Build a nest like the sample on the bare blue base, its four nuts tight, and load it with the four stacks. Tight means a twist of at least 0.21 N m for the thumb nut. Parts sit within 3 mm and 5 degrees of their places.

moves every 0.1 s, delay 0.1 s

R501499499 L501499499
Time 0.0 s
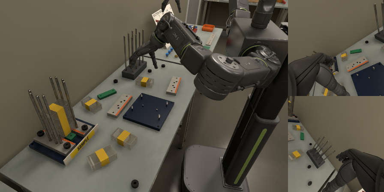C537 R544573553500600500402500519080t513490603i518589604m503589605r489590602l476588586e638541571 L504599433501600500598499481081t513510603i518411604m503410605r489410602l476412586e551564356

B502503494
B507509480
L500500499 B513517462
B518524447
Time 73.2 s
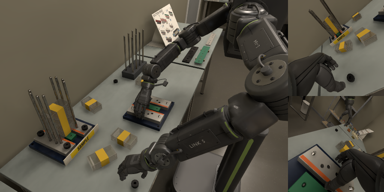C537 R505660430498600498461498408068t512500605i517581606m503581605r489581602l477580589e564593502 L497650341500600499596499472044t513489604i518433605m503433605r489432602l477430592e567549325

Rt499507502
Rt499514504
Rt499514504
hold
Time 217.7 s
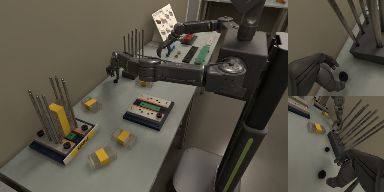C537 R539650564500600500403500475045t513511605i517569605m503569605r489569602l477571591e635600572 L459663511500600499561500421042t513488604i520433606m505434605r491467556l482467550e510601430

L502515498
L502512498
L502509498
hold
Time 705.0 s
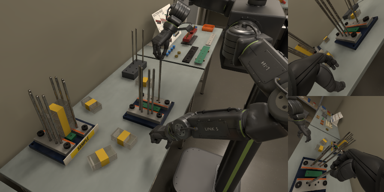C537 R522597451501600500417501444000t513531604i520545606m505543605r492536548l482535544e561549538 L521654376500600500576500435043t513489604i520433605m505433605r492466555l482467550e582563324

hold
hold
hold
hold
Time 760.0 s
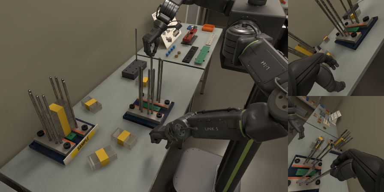C537 R512597457501600500417501444000t513531604i521546606m506542605r492536548l482534544e563548539 L521654376500600500576500435043t513489604i520433605m505433605r492466555l482467550e582563324

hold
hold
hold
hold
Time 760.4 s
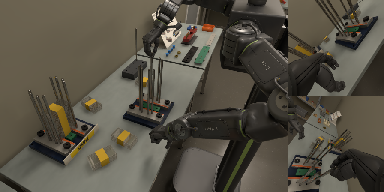C537 R512597457501600500417501444000t513531604i521546606m506542605r492536548l482534544e563548539 L521654376500600500576500435043t513489604i520433605m505433605r492466555l482467550e582563324

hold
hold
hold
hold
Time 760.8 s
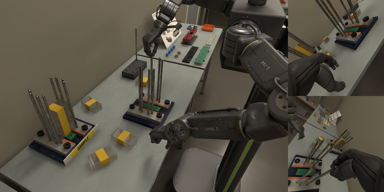C537 R512597457501600500417501444000t513531604i521546606m506542605r492536548l482534544e563548539 L521654376500600500576500435043t513489604i520433605m505433605r492466555l482467550e582563324

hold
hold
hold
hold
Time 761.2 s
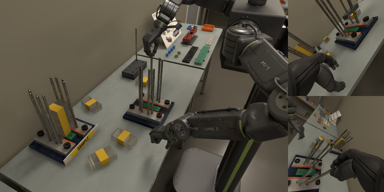C537 R512597457501600500417501444000t513531604i521546606m506542605r492536548l482534544e563548539 L521654376500600500576500435043t513489604i520433605m505433605r492466555l482467550e582563324

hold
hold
R502500501
R502501501
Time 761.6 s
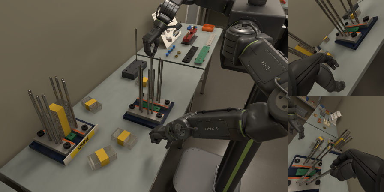C537 R512597457501600500417501444000t513531604i521546606m506542605r492536548l482534544e563548539 L521654376500600500576500435043t513489604i520433605m505433605r492466555l482467550e582563324

R502503502
R502503501
R502504501
R502504501
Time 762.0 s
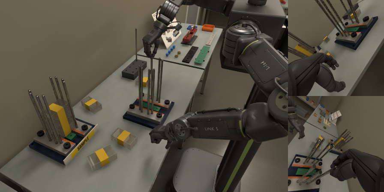C537 R512599457501600500417501444000t513531604i521546606m506542605r492536548l482534544e563549540 L521654376500600500576500435043t513489604i520433605m505433605r492466555l482467550e582563324

R503504502
R504504503t500505499i499496499m499497499
R505504504
R506504504
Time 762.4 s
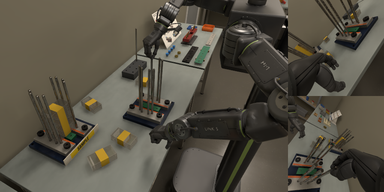C537 R513600458501600500417501444000t513533604i520545605m505541605r492536548l482534544e563550540 L521654376500600500576500435043t513489604i520433605m505433605r492466555l482467550e582563324

R506504504t500506498m500497499
R505505503i499497499
R503506502
R502507501m500498499
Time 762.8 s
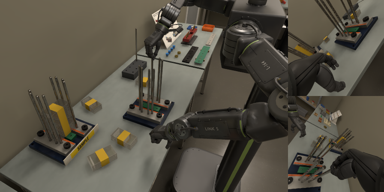C537 R514602459500600500417500444000t514536603i520543605m505539604r492536548l482534544e564551541 L521654376500600500576500435043t513489604i520433605m505433605r492466555l482467550e582562324

R501506501500500500500
hold
hold
hold
R502503501t500502499i499498499m500501500r500500501
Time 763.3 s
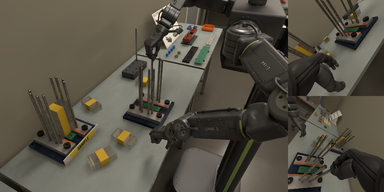C537 R514603459500600500417500444000t514536603i520543605m505538604r492536548l482534544e564552542 L521654376500600500576500435043t513489604i520433605m505433605r492466555l482467550e582563324

Rt499496500i500504500m501508501r500499503l500499502
Rt499489501i501509500m501512501r500498506l500498504
Rt499487501i500512500m501516502r500498506l500498505
R501502501i499511500m500516502l500500504
Ri499510500m500515502r500500502
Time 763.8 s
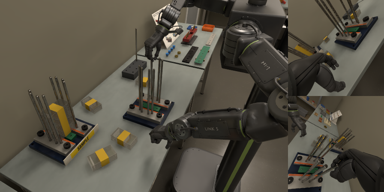C537 R514603459500600500417500444009t513527604i521550605m505547603r492534553l482532548e564552542 L521654376500600500576500435043t513489604i520433605m505433605r492466555l482467550e582563324

Ri499508500m500512501
Ri499502500m501504500
Ri500498500m500497500
Rm500495500
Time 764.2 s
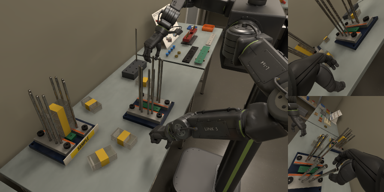C537 R514604459501600500417500444026t513522604i520560605m505562605r492534555l482533550e564552541 L521654376500600500576500435043t513489604i520433605m505433605r492466555l482467550e582563324

hold
Ri500499500
hold
hold
